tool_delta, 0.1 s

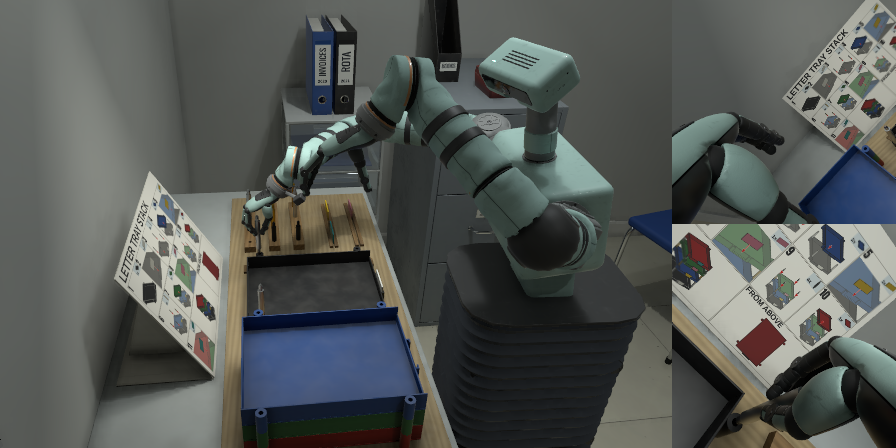R -173 768 1195, -2 100 1, -99 -2 -13, 5, tips 14 30 104, 18 47 105, 3 48 105. L 13 441 822, 0 100 0, 100 0 6, 81, tips 13 10 103, 18 -89 104, 3 -90 105. Base. Camera 888, 1 53 85, 100 -3 0

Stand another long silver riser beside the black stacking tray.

R500500503500500500495t500508497i499496498m500495498 L500500500 B500500500
